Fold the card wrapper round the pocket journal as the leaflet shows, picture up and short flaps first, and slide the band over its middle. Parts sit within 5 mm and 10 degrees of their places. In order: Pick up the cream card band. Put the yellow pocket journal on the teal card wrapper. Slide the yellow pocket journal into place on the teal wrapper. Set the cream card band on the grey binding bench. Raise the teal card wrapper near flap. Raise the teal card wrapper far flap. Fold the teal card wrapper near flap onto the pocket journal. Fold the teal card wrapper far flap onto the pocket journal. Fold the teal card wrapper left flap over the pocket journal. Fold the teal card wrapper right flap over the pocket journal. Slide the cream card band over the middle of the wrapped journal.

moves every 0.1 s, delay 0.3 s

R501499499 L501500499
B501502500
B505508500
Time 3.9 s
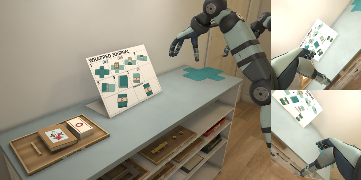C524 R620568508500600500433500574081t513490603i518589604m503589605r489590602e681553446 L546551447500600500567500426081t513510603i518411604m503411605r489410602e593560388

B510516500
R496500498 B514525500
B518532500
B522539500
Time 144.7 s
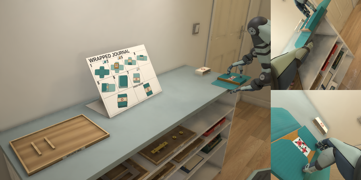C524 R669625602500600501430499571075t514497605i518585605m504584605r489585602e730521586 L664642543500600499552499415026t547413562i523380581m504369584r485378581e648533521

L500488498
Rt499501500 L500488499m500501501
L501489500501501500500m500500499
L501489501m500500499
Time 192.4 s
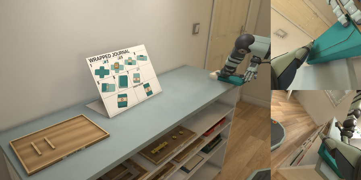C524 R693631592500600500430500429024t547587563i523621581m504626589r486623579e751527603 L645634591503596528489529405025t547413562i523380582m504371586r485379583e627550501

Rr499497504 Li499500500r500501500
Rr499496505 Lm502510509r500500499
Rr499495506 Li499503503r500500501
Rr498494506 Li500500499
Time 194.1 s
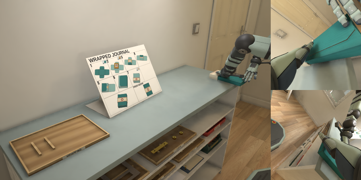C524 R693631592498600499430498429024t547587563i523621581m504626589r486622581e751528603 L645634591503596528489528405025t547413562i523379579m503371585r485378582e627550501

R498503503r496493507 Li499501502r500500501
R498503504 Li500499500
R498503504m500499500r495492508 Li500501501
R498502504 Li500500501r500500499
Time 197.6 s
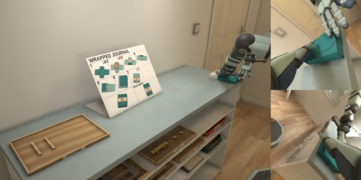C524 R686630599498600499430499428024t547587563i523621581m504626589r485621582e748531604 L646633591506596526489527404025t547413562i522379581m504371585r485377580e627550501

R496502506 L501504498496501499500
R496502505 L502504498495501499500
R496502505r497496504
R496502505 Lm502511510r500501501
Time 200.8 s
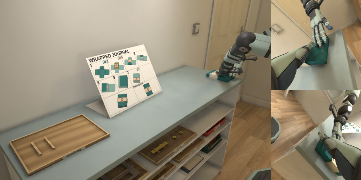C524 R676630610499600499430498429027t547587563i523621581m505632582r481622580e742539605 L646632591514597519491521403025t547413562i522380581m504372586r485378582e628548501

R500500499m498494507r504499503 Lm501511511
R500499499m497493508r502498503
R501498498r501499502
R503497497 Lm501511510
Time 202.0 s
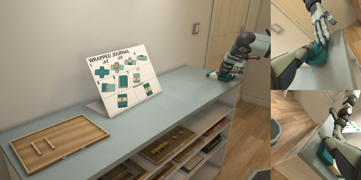C524 R679628605501600499427500431023t547587563i523621581m502624591r485621582e744534603 L646632591514597519490521403025t547413562i522380581m504372586r485378582e627548501

R504499491498503498500m500502498
R504500491498502499500 Lr500503502
R504503492499502499500
R503506494 Lm500510510r500503503
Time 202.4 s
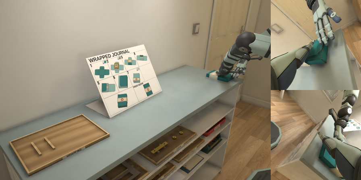C524 R681628601505600495424500435025t547587563i523621581m503628586r485622582e745532603 L646632590514597519490521403025t547413562i522380581m504371586r485378581e627548501

R502508496 Lr499500501
R501509497 Lm500510509
R499508499 Lr500502503
R498505501 Lr500503504
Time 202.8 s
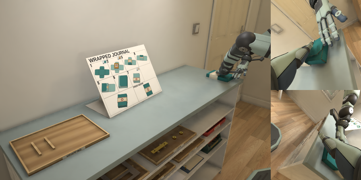C524 R682630599505600494423501436025t547587563i523621581m503629585r485622582e745532603 L646632590514597519490521403025t547413562i522380581m504371586r485378581e627548501

R498502501
R499500501 Lr500503504
Lm500510510r500503503
Lr500502502
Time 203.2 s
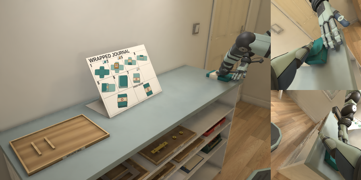C524 R681632599506600494423501436025t547587563i523621581m503629585r485622582e744534604 L646632590514597519490521403025t547413562i522380581m504371586r485378581e627548501

Lr500503503
Lr500502502
R500500500
Lm501509508r500502501
R500500501 Lr500502501
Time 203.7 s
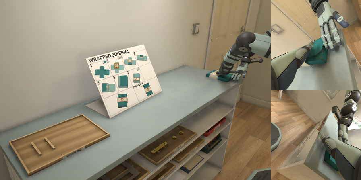C524 R681632599505600494423501436025t547587563i523621581m503629585r485622582e744534604 L646632591513597520490521403025t547413562i522380581m504372587r485379583e627548501

R499499502 Lr500502500
R498499503
R497499503 Lr499502500
R496500503 Lm500509509r499502500
R496500504 Lr499500498
R496500504 Lr500502502
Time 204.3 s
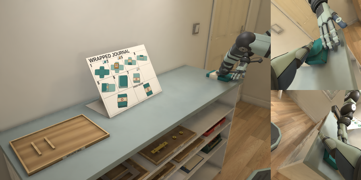C524 R680632600505600494423501436025t547587563i523621581m503629585r485622582e743535604 L646632591513597519490521403025t547413562i522380581m504372586r485379582e627548501

R496500504
R497501503r498500500 Lr500502504
R497500503
R497500503
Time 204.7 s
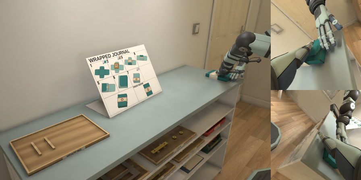C524 R679632602505600494423501436025t547587563i523621581m503629585r486621582e742536604 L646632590514597519490520403025t547413562i522380581m504371585r485379580e627548501

R498500502r497500500 Lr500501501
Lr500501502
hold
Rr497500501 Lm500510510
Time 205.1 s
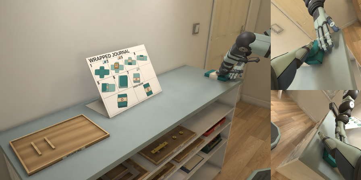C524 R677632603505600494423500436025t547587563i523621581m503629585r487622582e741537604 L646632590514597519490520403025t547413562i522380581m504371585r485378581e627548501

Lr501504504
Lr501503504
Rr498499501 Lr501503504
Lm500510510
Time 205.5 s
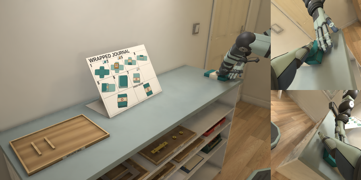C524 R677632603505600494423500436025t547587563i523621581m503629585r485622581e741538604 L646632590514597519490521403025t547413562i522380581m504371585r485378581e627548501

Rr498499501
Lr500503503
hold
Rr498499500
R500500501
R499500501r498500499
R498500501r498500500
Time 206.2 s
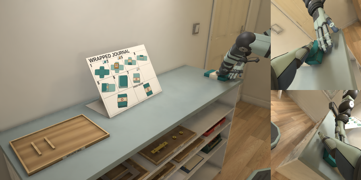C524 R677632603505600494423500436025t547587563i523621581m503629585r485622582e741538604 L646632590513597519490521403025t547413562i522380581m504371586r485378582e627548501

R498500501
R499499501r498500500 Lm500509509
R499499501
hold
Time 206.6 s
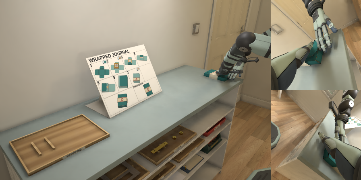C524 R676632604505600494423500436025t547587563i523621581m503629585r485622582e741538604 L646632590513597519490521403025t547413562i522380581m504371586r485378582e627548501

Rr498500501
hold
Rr499500500
hold
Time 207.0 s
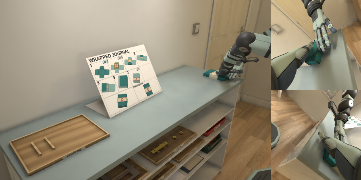C524 R676632604505600494423500436025t547587563i523621581m503629585r485622582e741538604 L646632590513597519490521403025t547413562i522380581m504371586r485378582e627548501

hold
R501500499 L502504498
R503500497 L502501498m500509509
R506498495r499502497 L501496498
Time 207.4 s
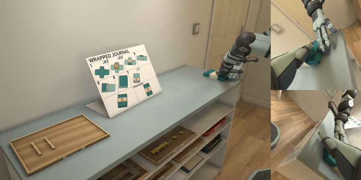C524 R676632604505600494423500436025t547587563i523621581m503629585r485620584e741538604 L646632590514597519490521403025t547413562i522380581m504371586r485378582e627548501

R508496493r500503496 L500491496
R510492492r501503497e509494502 L497487493m500508507
R510489493 L495484491m500505504r500498498
R510487494r500503497 L494482490m500498498
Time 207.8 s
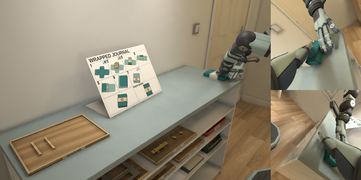C524 R677632603505600494423500436025t547587563i523621581m503629585r484619585e741537604 L646630590514597518490519402024t547413562i522380581m504374589r485380584e628547501

R511486495r500502497 L493482489m500493493
R511486495 L492484488m500492493r500499499
R510486495 L491485488m500495495
R510485496r500501498 L492486487m500498497
